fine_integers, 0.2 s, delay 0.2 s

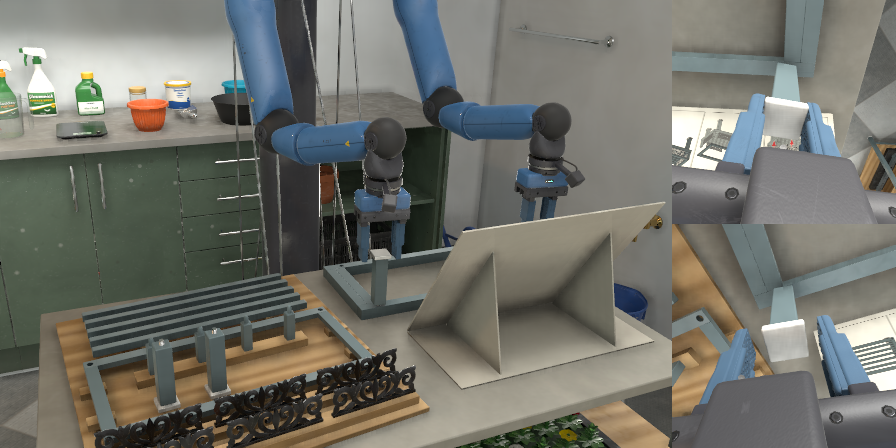R 502 -142 986, 0 0 -100, 31 95 0, 56. L 568 213 993, -1 -1 -100, 31 95 -1, 33. Base. Camera 1412 -826 1492, -78 50 -37, 53 85 2
50213,-14220,98586,4876,31017,22,5589,56771,21315,99268,-4987,-30920,110,3328,0,0,0

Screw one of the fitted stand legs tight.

50180,-14196,98069,5031,31015,10,6,56805,21299,98881,-4988,-30941,107,2388,2,-3,-1
